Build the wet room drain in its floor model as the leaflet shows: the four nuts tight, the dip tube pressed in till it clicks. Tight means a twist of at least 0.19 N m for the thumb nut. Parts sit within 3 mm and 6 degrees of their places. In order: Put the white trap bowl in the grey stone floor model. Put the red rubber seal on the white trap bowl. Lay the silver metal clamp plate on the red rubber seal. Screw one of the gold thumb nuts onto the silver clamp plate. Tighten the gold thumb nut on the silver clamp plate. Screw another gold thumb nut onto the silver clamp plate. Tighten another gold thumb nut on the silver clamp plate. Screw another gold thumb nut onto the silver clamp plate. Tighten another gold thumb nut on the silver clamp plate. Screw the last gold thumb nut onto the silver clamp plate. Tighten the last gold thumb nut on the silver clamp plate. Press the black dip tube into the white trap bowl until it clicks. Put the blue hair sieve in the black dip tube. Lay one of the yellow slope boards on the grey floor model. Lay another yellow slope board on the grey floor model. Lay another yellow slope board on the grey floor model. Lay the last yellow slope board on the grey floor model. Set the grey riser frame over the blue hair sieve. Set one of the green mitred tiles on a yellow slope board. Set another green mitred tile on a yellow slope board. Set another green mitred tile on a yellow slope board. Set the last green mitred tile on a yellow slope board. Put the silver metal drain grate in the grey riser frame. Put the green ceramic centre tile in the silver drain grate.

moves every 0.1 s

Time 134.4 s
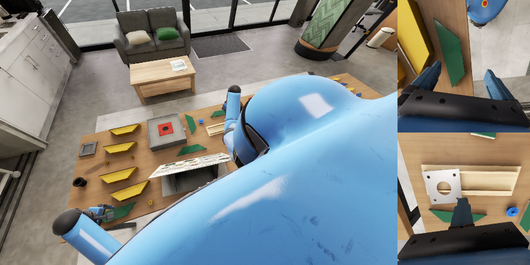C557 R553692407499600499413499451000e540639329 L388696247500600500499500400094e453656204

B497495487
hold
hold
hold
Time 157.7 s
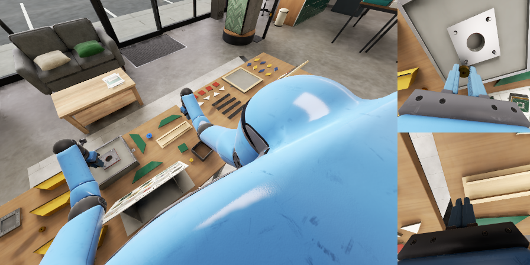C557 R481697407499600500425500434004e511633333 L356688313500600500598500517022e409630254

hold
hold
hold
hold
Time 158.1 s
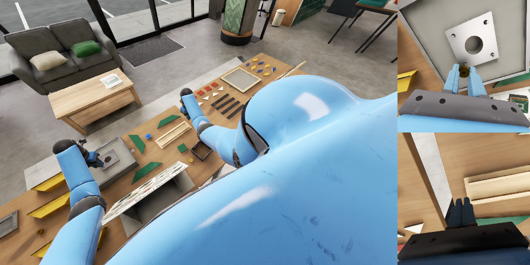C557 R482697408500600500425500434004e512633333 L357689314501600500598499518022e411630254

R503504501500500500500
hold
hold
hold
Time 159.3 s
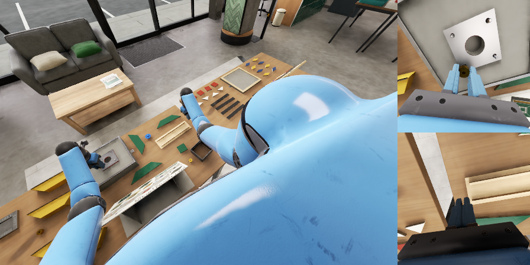C557 R482696407500600500425500434004e511633333 L357692313500600500598500517022e409630253

hold
L501503500
L502504500
L503505501499499501500
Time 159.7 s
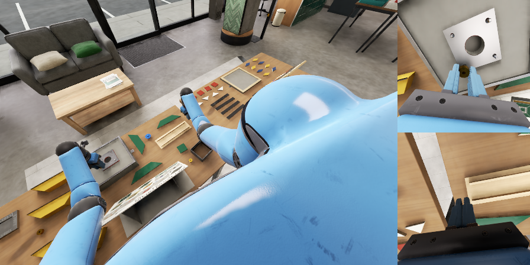C557 R482696407500600500425500434004e511633333 L357693313500600500598500517022e410630253

hold
L500504500500500500500
hold
hold
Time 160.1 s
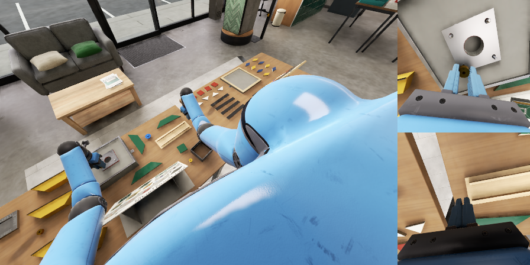C557 R482696407500600500425500434004e511633333 L357693313500600500598500518022e410630253

L500507499
L500511499
L500512499
L500510500
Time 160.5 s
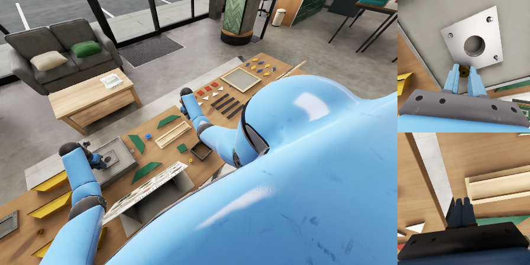C557 R482696407500600500425500434004e511633333 L357695313500600500598500518022e410630253

L500507500
hold
hold
hold
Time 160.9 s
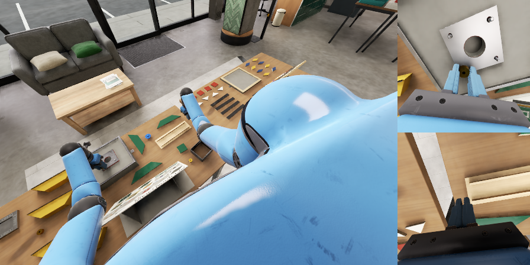C557 R482696407500600500425500434004e511633333 L357696313500600500598500518022e409630254

L500505499500522500500
L500505499500544500500
L500505499500550500500
L500505499500550500500
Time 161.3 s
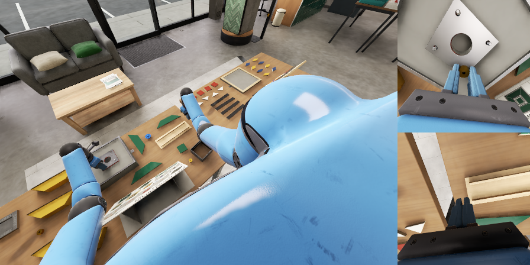C557 R482696407500600500425500434004e511633333 L357696313500600500591500458022e410630253

L500505499500551500500
L501505499500551500500
L501505499500551500500
L501506499500551500500
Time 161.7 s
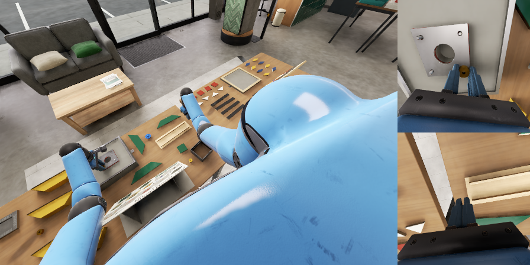C557 R482696407500600500425500434004e511633333 L357696313500600500534500406022e410630253

L501506499500551500500
L501506499500551500500
L501506499500551500500
L501506498500551500500
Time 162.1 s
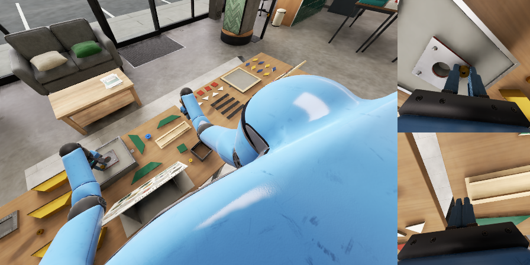C557 R482696407500600500425500434004e511633333 L357696314500600500467500406022e409630253

L501506498500551500500
L501506498500551500500
L501505498499550500500
L501505498499551500500
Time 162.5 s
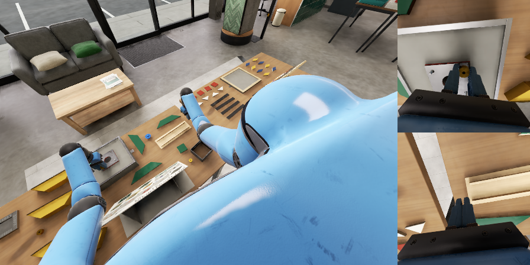C557 R482696407500600500425500434004e511633333 L357696314500600501406500466022e409629253

L501505498500551500500
L500505498500551500500
L500505498500551500500
L500505498500551501500
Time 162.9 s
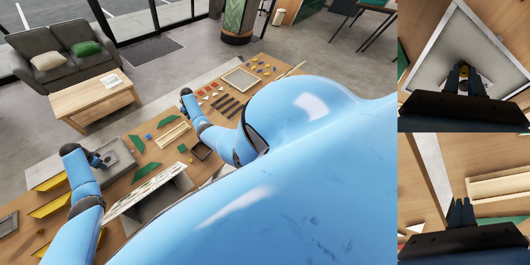C557 R482696407500600500425500434004e511633333 L357696313500600501409500542022e409629253

L500505498500550501500
L500505498500551500500
L500505498500551501500
L499505498500551501500
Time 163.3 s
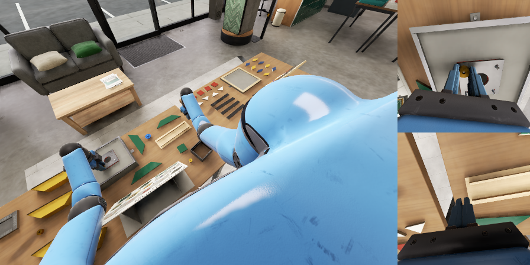C557 R482696407500600500425500434004e511633333 L357696313500600501466499594022e409630253

L499505498500551500500
L499505498500550501500
L499505498500551501500
L499505499500548500515
